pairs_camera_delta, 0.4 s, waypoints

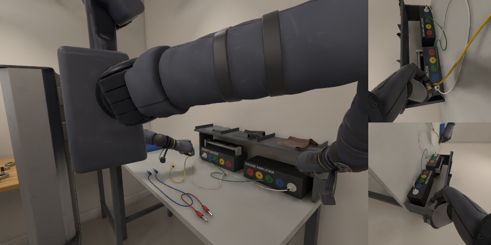R 426 171 547, 69 53 49, -51 -12 85, 12, tips 14 28 124, 15 66 125, 7 43 74, -10 40 66, -22 39 60. L 39 190 1030, 37 48 79, -93 12 36, 1, tips 16 -36 124, 16 -58 125, 6 -44 63, -10 -43 56, -22 -42 51. Base. Camera 432, -2 -99 -15

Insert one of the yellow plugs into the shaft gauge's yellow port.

R: grip=+1 thumb thumb_x=+0 thumb_y=+0 thumb_z=+0 index index_x=+0 index_y=+0 index_z=+0 middle middle_x=+0 middle_y=+1 middle_z=+0 ring ring_x=+0 ring_y=+0 ring_z=-1 little little_x=+0 little_y=+0 little_z=+0 | L: position x=+37 y=+2 z=-18 rotation rx=-1.7 ry=+10.4 rz=-0.8 grip=-1 thumb thumb_x=+2 thumb_y=-16 thumb_z=-5 index index_x=+2 index_y=+15 index_z=-6 middle middle_x=+0 middle_y=+0 middle_z=+0 ring ring_x=+0 ring_y=+0 ring_z=+0 little little_x=+1 little_y=+0 little_z=+0
